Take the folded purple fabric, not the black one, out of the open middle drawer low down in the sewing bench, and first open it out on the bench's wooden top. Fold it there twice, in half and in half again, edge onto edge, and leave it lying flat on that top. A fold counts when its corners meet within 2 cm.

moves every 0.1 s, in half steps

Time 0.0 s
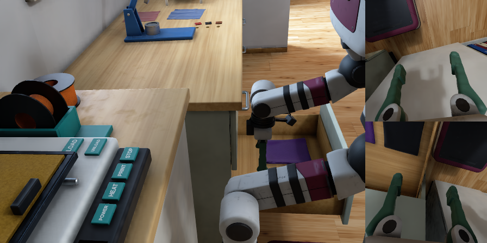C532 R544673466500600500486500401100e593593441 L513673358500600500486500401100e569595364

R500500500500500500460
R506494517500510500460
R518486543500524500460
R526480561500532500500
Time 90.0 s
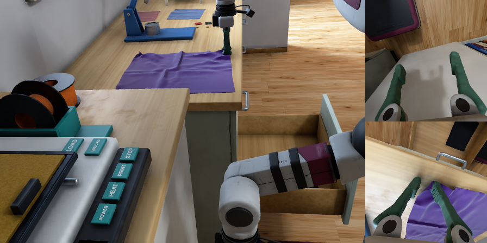C532 R528618549500600500492500400026e579556515 L513665358500600500486500401100e569586363

R499504494
hold
R500502500
hold
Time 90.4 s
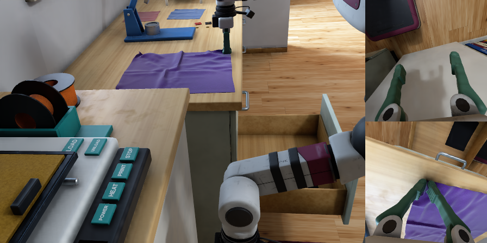C532 R528619549500600500491500400002e580557515 L513665358500600500486500401100e569586363

hold
hold
hold
hold
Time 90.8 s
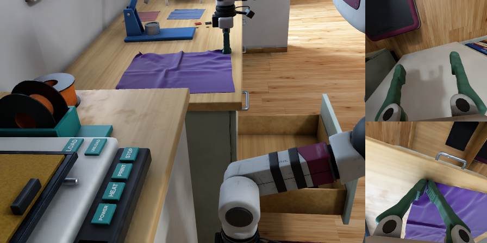C532 R528619549500600500491500400001e580557515 L513665358500600500486500401100e569586363

hold
hold
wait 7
R499480483503502501500
R498460463504504505500
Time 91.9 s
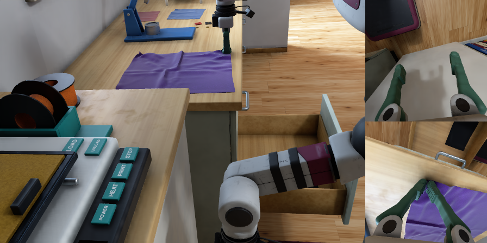C532 R527617547500600501491501400001e581556515 L513665358500600500486500401100e569586363

R499448450503504503500
R499444441503502503500
R497440433505498502500
R497438422505494502500
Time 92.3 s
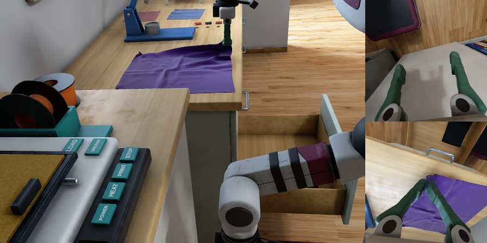C532 R527607537497600505489505401001e590551518 L513665358500600500486500401100e569586363

R495444414505492502500
R495456409503492505500
R495476403496494511500
R495500399489496514500
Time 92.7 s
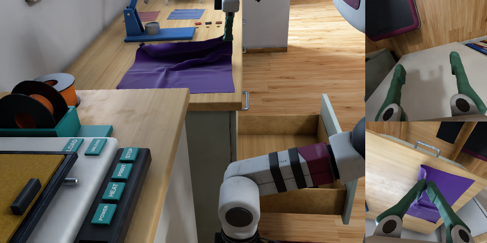C532 R526596515491599508495508400001e591553516 L513665358500600500486500401100e569586363

R493522400481500516500
R493538404475504514500
R495552408474508510500
R495556418475508507500
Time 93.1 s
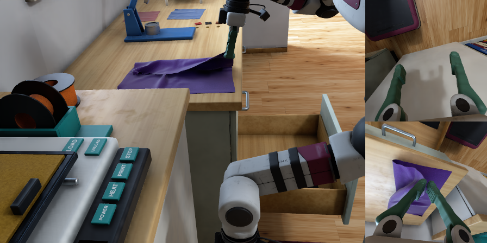C532 R524603494481598492492490401001e592572498 L513665358500600500486500401100e569586364

R497536451486506502500
hold
hold
R501500502
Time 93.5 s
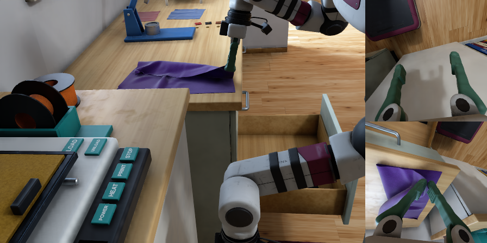C532 R524608487480597486489484402001e592578489 L513665358500600500486500401100e569586364

hold
hold
hold
hold
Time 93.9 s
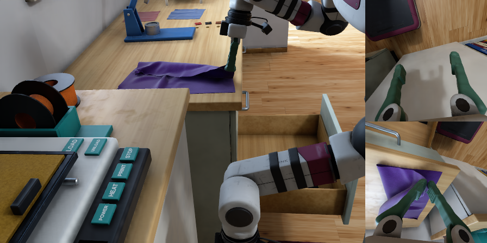C532 R524608487479597486489484402001e592578489 L513665358500600500486500401100e569586363

hold
hold
hold
hold
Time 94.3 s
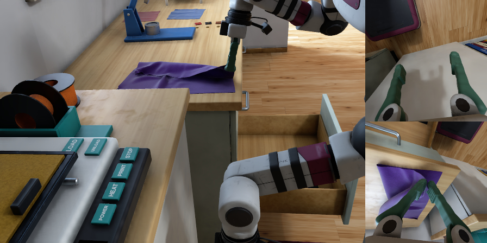C532 R524608487479597487489484402001e592578489 L513665358500600500486500401100e569586363

hold
hold
hold
hold
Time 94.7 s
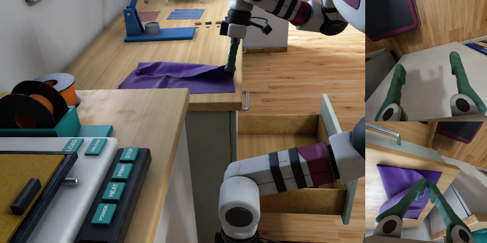C532 R524608487479597486489484402001e592578489 L513665358500600500486500401100e569586363

hold
hold
hold
hold
